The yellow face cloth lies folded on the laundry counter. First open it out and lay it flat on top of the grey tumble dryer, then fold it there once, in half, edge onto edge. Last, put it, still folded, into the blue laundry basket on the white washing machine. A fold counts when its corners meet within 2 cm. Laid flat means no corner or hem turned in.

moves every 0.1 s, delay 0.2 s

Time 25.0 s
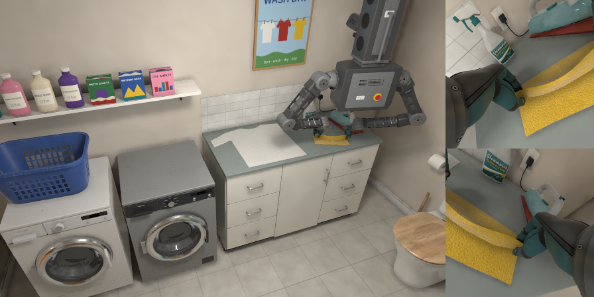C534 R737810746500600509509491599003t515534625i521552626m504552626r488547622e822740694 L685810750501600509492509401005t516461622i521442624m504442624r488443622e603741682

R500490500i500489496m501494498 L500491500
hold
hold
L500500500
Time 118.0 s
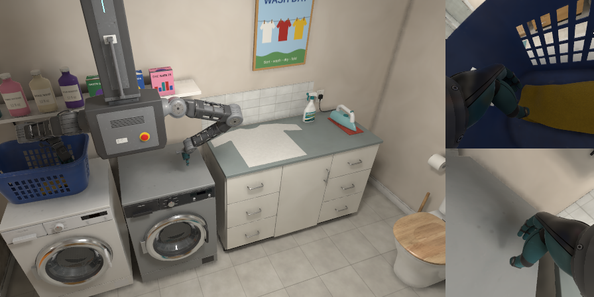C534 R438806661500600500467500594054t515512624i521581625m504582625r487582622e516699625 L245797638491600504418490556051t515486624i521420625m504420626r488420621e250700582

L489492491497483500500m500499500
L490491491498483499500t500502500i500498500m500498500r500498500e495492489
L490491491498482499500
L489491492498482499500t500502500i500498500m500498500r500498500
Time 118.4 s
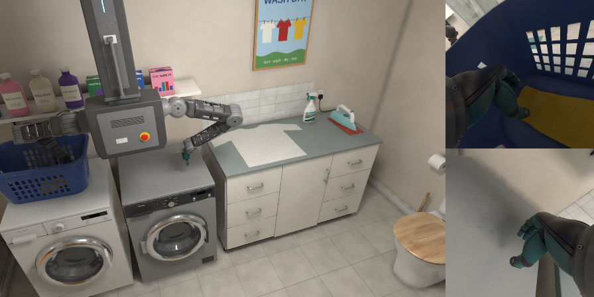C534 R438806661500600500467500594054t515512624i521581625m504582625r487582622e516699625 L241793634491600498406493533054t515488624i521418625m504419625r488418621e248698577

L489492492498483499500
L489491491498483500500t500502500m500499500
L490491491498484500500i500499500m500499500
L491493492498485499500r500499500
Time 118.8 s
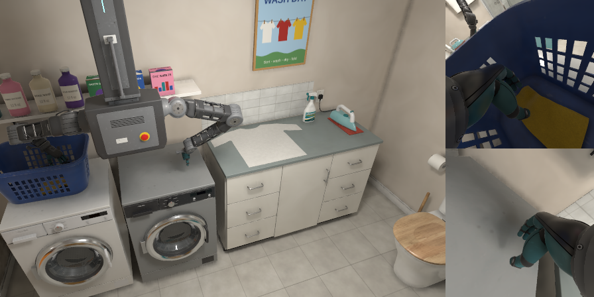C534 R438806661500600500467500594054t515512624i521581625m504582625r487582622e516699625 L236789631493600493401494508058t515489624i521417625m504417625r488416621e246695572

L493495495498489499500m500499500
L495496497499493500500
L498498498500496500500
hold
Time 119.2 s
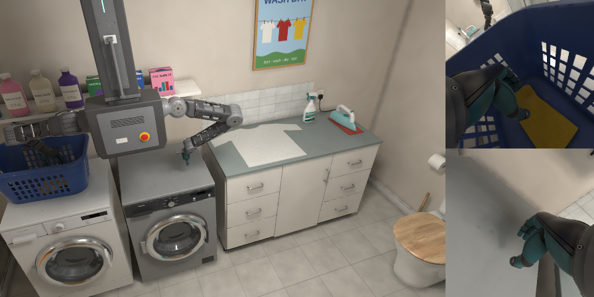C534 R438806661500600500467500594054t515512624i521581625m504582625r487582622e516699625 L234787628496599489400495493059t515490624i521416625m504416625r488415621e246694568

L501500500500500500500
hold
L500502500
L499513497501499503500
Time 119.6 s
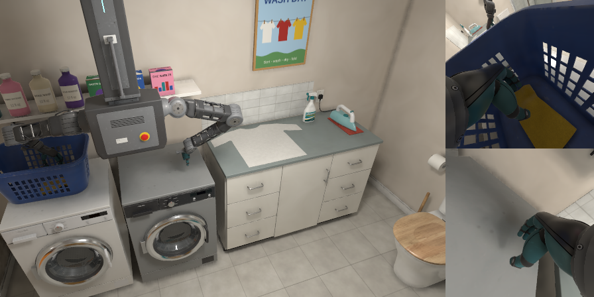C534 R438806661500600500467500594054t515512624i521581625m504582625r487582622e516699625 L233787628496599489401495490060t515490624i521416625m504416625r488415621e246693567

L498526495503497506500
L498537492504496508500
L497542491504495509500e502508497
L498543491504496509500e502509500
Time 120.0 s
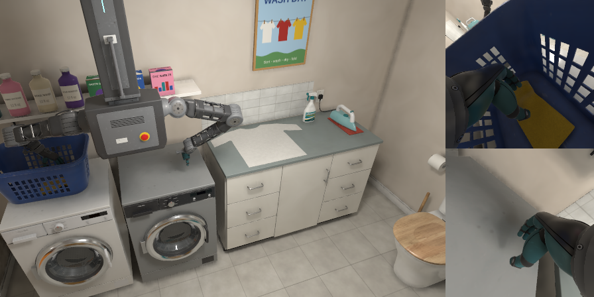C534 R438806661500600500467500594054t515512624i521581625m504582625r487582622e516699625 L232796626489599492402488487060t515490624i521416625m504416625r488415621e246696566

L498539493504497508500
L500532496502498506500
L501525498501499504500
L501518501500500503500
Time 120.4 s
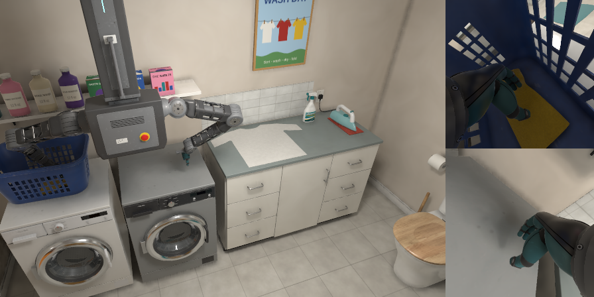C534 R438806661500600500467500594054t515512624i521581625m504582625r487582622e516699625 L231812623479598495404478481060t515490624i521416625m504416625r488415621e247700567

L500514500
L500511500
L500508499
L500502500
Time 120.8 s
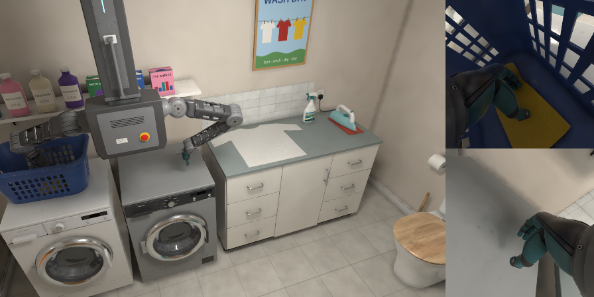C534 R438806661500600500467500594054t515512624i521581625m504582625r487582622e516699625 L231818623476597495405475481060t515490624i521416625m504416625r488415621e249704569

L500496500500500499500
L499486500500500498500
L499476501501500497500
L497466504504499496500
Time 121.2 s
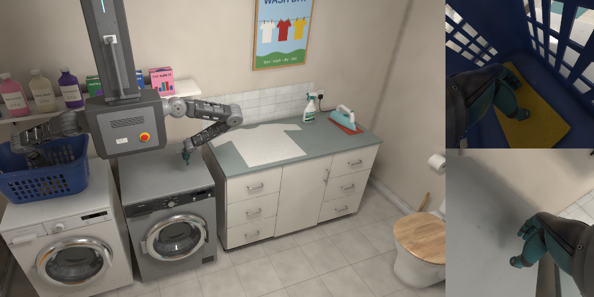C534 R438806661500600500467500594054t515512624i521581625m504582625r487582622e516699625 L232817623477597495405477481060t515490624i521416625m504416625r488415621e249704569

L497460507506497495500
L496453511509496494500
L496450513511496494500e493475481
L495454513511496494500
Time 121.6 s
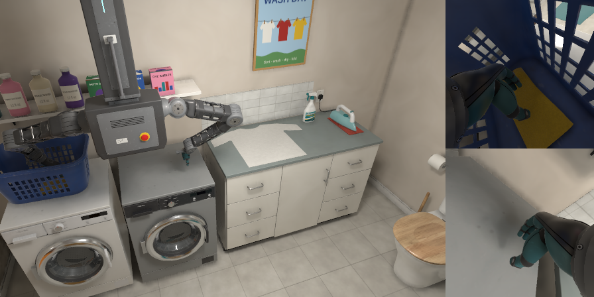C534 R438806661500600500467500594054t515512624i521581625m504582625r487582622e516699625 L231804625483598501404483477060t515490624i521416625m504416625r488415621e246698563

L497463511509496495500
L499479506505498497500
hold
hold
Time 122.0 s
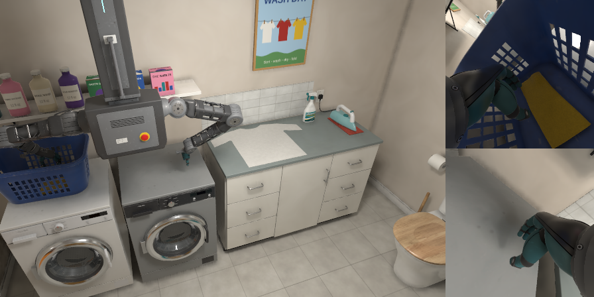C534 R438806661500600500467500594054t515512624i521581625m504582625r487582622e516699625 L230786631489598515405494470060t515490624i521416625m504416625r488415621e245688555

hold
L500500500
hold
L501496498500499499500
L502490494500497499500
L504481488500494498500
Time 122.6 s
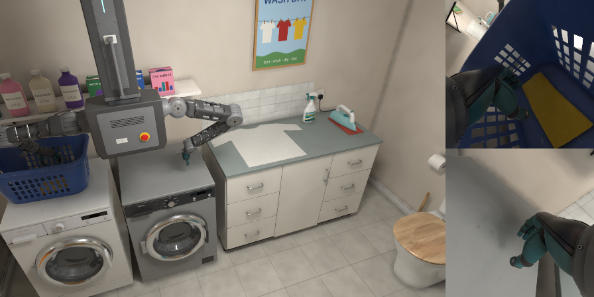C534 R438806661500600500467500594054t515512624i521581625m504582625r487582622e516699625 L230785631490598515405495470060t515490624i521416625m504416625r488415621e245688554

L506470482500492497500
L507460480500490496500
L506454482499488495500
L504451488498488494500
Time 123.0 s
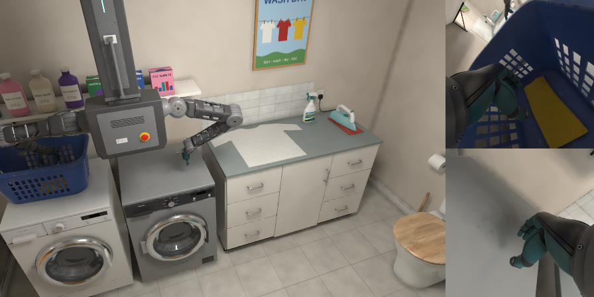C534 R438806661500600500467500594054t515512624i521581625m504582625r487582622e516699625 L232778626491599514407497463060t515490624i521416625m504416625r488415621e245683547

L502448493497488493500
L500448498496489493500
L499450500496489493500
L499459501497491494500
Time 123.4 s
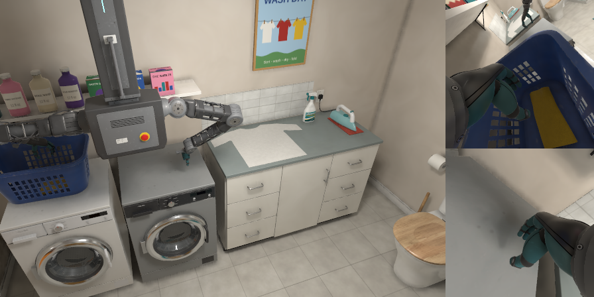C534 R438806661500600500467500594054t515512624i521581625m504582625r487582622e516699625 L234757621497599511415503448060t515490624i521416625m504416625r488415621e248672534

L499470501498494496500
L500483501498497498500
L500493500499498499500
hold
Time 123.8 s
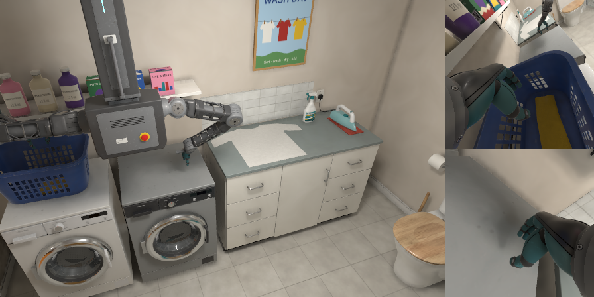C534 R438806661500600500467500594054t515512624i521581625m504582625r487582622e516699625 L234739620504600506423507437060t515490624i521416625m504416625r488415621e250668529

hold
hold
hold
hold
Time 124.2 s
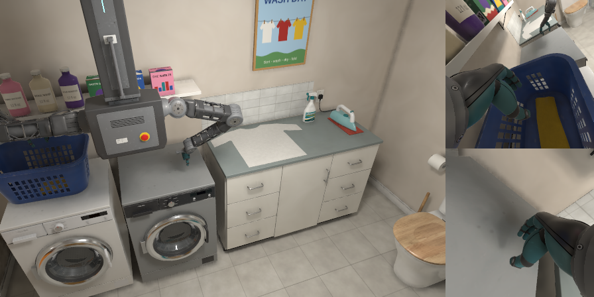C534 R438806661500600500467500594054t515512624i521581625m504582625r487582622e516699625 L234738620504600506424507436060t515490624i521416625m504416625r488415621e250668529

hold
hold
hold
hold
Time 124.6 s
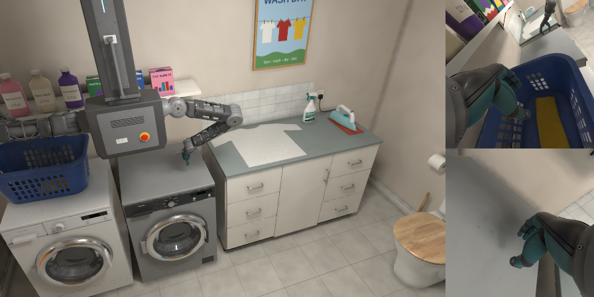C534 R438806661500600500467500594054t515512624i521581625m504582625r487582622e516699625 L234738620504600506424507436060t515490624i521416625m504416625r488415621e250668529

hold
hold
hold
hold
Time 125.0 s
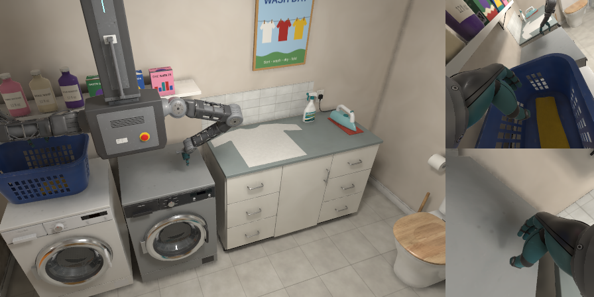C534 R438806661500600500467500594054t515512624i521581625m504582625r487582622e516699625 L234738620504600506424507436060t515490624i521416625m504416625r488415621e250668529

done
